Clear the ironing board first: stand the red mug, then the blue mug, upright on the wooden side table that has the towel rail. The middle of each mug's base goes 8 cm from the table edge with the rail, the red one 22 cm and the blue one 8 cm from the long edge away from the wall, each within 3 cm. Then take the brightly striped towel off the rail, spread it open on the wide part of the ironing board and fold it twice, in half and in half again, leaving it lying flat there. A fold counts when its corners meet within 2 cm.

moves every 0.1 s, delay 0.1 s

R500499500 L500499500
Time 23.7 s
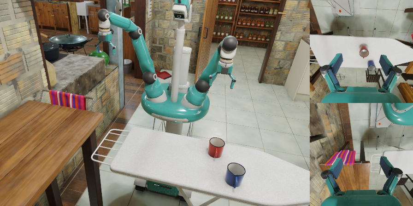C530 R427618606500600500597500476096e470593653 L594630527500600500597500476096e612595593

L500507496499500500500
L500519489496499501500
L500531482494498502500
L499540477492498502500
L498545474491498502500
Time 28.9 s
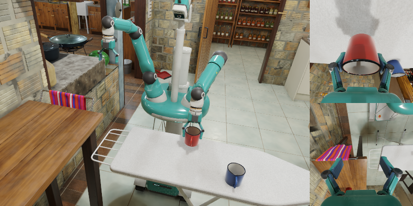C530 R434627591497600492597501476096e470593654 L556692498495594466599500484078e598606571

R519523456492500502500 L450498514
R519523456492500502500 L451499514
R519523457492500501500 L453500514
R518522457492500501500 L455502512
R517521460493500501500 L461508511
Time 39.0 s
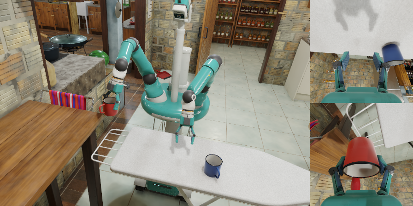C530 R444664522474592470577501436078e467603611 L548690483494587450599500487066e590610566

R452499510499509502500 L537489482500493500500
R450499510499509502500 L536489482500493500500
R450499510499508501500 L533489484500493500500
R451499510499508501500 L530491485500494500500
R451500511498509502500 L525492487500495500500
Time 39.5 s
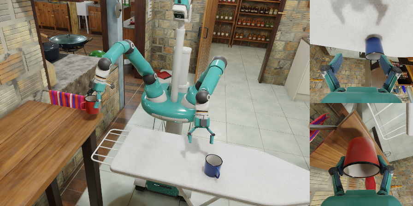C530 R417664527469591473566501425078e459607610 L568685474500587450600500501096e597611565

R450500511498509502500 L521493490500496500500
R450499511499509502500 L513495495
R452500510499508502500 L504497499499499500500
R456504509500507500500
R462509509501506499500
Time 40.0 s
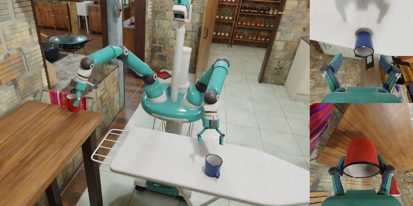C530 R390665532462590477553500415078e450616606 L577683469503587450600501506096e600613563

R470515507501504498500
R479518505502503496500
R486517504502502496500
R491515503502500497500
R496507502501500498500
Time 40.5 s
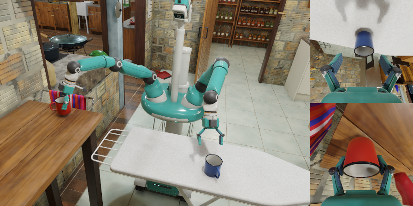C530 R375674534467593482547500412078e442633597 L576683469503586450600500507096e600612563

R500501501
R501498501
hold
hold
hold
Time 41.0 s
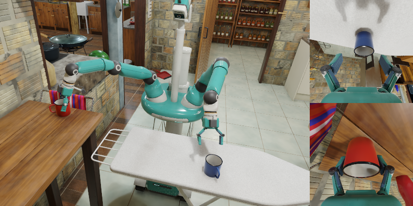C530 R374676535468593483547500412078e441637596 L577682469503586450600500507096e600612563

R500499501
R500501501
R500503501
R500504501
R500505501
R500498500
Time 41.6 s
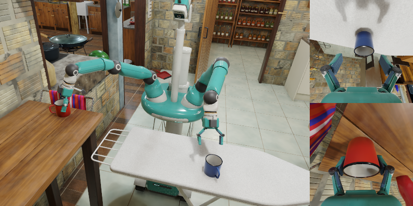C530 R374677535468593483547500412078e441636596 L577682469503586450600500507096e600612563

hold
R500498500
hold
hold
hold
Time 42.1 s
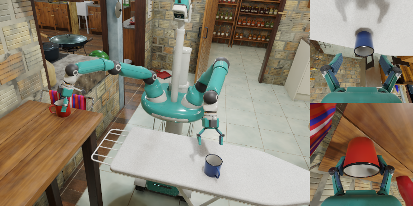C530 R374677535468593483547500412078e441637596 L577683469503586450600500507096e600612563

R500498501500500500518 L505509491
L509519482
L509526479
L506527481
L503525484
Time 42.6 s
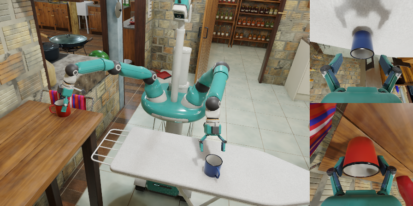C530 R374677535468593483547500412088e441637596 L579690463503587450600501507096e600619558

L501522486
L501519489
L501514492
L500506496
hold
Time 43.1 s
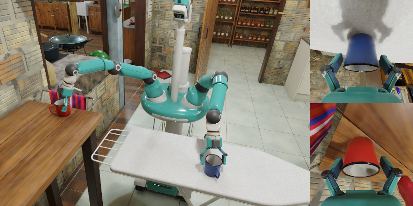C530 R374677535468593483547500412096e441637596 L580702456503587450600500507096e598629550

hold
hold
L501499500
L501499500500500500470
hold
hold
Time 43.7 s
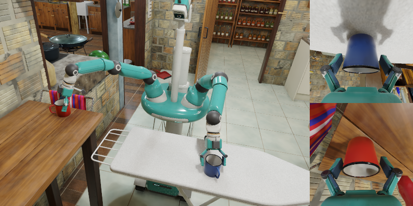C530 R374677535468593483547500412096e441637596 L580703455503586450600500507096e598629550

hold
L500498501
hold
hold
hold
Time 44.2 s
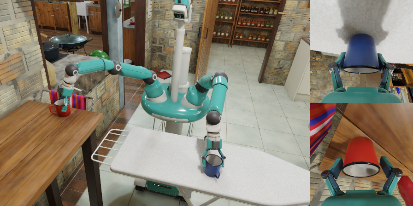C530 R374677535468593483547500412096e441637596 L580703455503587450600500507078e598629550

hold
hold
hold
R505484503499500503500 L494487506500502500500
R512470506497500505500 L487477512500503500500
R522460508496498506500 L477473521499505500500
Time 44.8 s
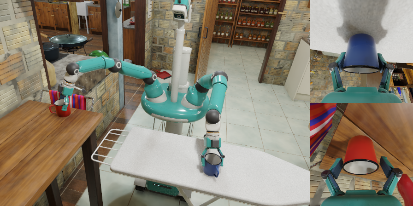C530 R375673535466592482547500412096e442633598 L578700456502587450600500505078e598628551

R530460506497496506500 L468478529500506500500
R540471498498493504500 L462486532500507500500
R547484492500491501500 L460495533500507500500
R551491490501489499500 L460498534501507500500
R552494489501488498500 L460498535501506500500
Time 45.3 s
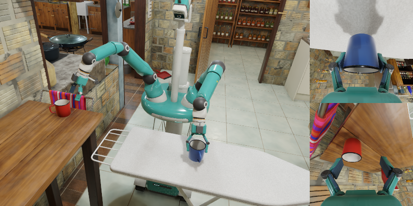C530 R395659535462589474557501418096e452611612 L559693472496586449600500493078e594616560

R552496490501488498500 L460498535500506501500
R552498492501489498500 L459499535500507501500
R553500492501489498500 L459498534500507500500
R552501493502488498500 L460498534500507500500
R551502494502488497500 L461499534500506500500
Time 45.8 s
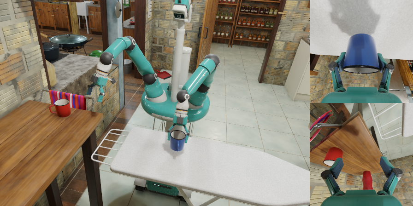C530 R425658530470590469574501432096e461602617 L536693490490586450598500481078e586610566

R549503495502489497500 L463501532501506500500
R545503496502490498500 L467506528501505500500
R539503497502491498500 L473510523500504501500
R533502498502492498500 L480514518500503501500
R526502498501494499500 L485515513500502500500
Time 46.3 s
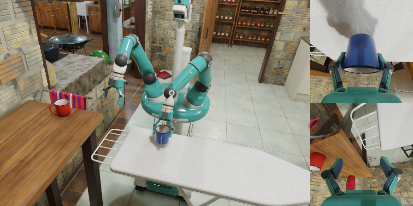C530 R449660528479592467585501448096e467599618 L518697505485586452596500472078e576608571

R515501499 L491514508
R504499500500499499500 L495510505
L498505503
hold
hold
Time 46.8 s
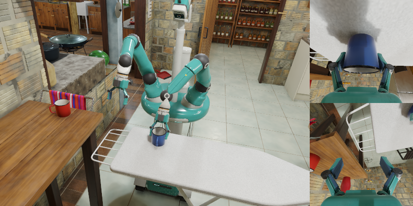C530 R454661527482593467587500451096e469599618 L514703508485586452596500471078e572611569

L500498500500500500518
hold
hold
hold
hold
hold
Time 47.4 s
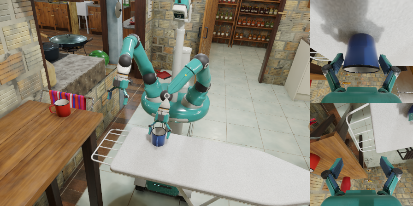C530 R454661527482593467587500451096e469599618 L514703508485586452596500471096e572611569

hold
hold
L503486508
L506472515
L508462520
L512459521
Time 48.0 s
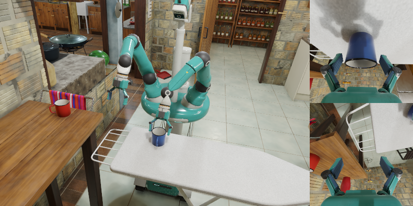C530 R454661527482593467587500451096e469599618 L515697511485586452596500471096e574607573

L523462514502500499500
R503500500 L535469506505500499500
R513503498500498500500 L543479495506499498500
R525506495500496500500 L547488488506499498500
R535510493501494500500 L549492484507499498500
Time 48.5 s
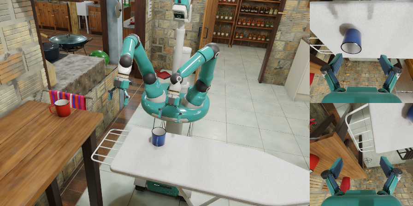C530 R456661527482593467588500453096e469599618 L530679517486589456596501471096e589598583

R542513492501493500500 L549492484507499498500
R546514492500493500500 L549491484506499498500
R547514492501492500500 L548491485506499497500
R547514492501492499500 L548491485506499497500
R547515491501492499500 L548491484506498498500
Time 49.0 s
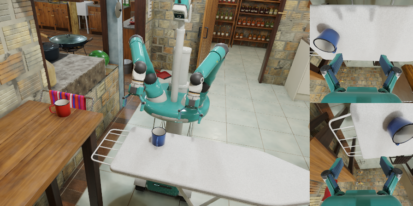C530 R479669523486593466593501464096e476599612 L557675508490594467596501472096e602598583

R547515492500492499500 L548492485506498498500
R546513492500492499500 L547492485506499497500
R541512493501493499500 L543492487505499497500
R537511493500494499500 L538493488504499498500
R532510494500494499500 L533494489504499498500
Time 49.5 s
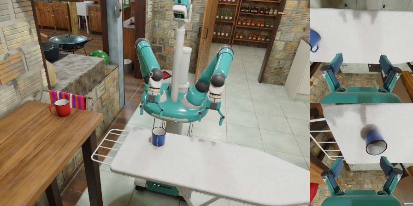C530 R504677519492594467598501478096e485601603 L583671500493597478597501475096e609601580

R526507496500495500500 L527495492504499498500
R515503498 L515497496502500499500
R505500500 L505498499
hold
hold
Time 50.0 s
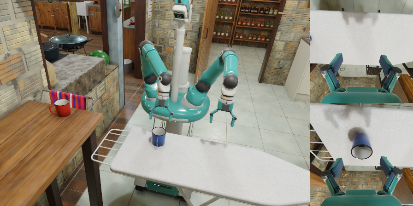C530 R516681517494594466599501484096e491603599 L594670497495598483597501475096e612604577

R501511495
R502524489
R501530487
R500529488
R499527490
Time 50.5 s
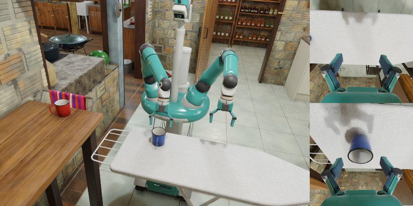C530 R516690513494594466599501484096e492607593 L594670497495598483597501475096e611604577

R499523492
R499519494
R499515495
R500507497
hold
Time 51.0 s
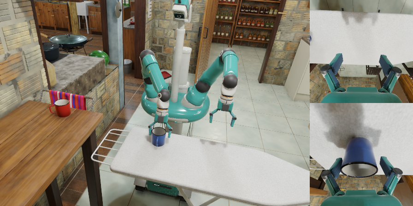C530 R516703508494594466599500484096e493614586 L594670497495598483597500475096e611604577

R500498501
hold
R500498501500500500470
hold
hold
